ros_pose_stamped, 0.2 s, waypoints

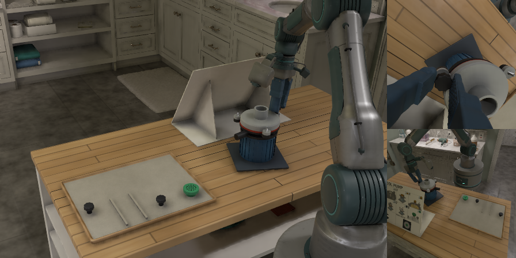R 581 -167 166, -7 12 -99, -46 88 14, 25. Camera -510 624 805, 80 -37 -48, -41 -91 2
pose: {position: {x: 0.5809, y: -0.1673, z: 0.1663}, orientation: {x: 0.240, y: -0.968, z: -0.068, w: 0.020}}
gripper: {position: 0.0246}

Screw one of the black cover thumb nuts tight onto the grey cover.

pose: {position: {x: 0.5870, y: -0.1655, z: 0.1659}, orientation: {x: -0.027, y: -0.997, z: -0.069, w: -0.001}}
gripper: {position: 0.0106}
